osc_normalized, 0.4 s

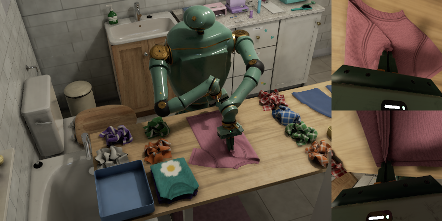R 317 50 29, -10 34 -94, -2 -94 -34, 3. L 629 -35 31, 24 0 -97, 0 -100 0, 3. Base. Camera 1745 -585 1243, -77 17 -62, 26 96 -7

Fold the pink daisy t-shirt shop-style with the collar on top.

[-0.006, 0.050, 0.054, -0.067, 0.002, -0.001, 0.93, 0.002, 0.127, 0.199, 0.008, 0.054, 0.000, 0.93, 0.000, 0.000, 0.000]
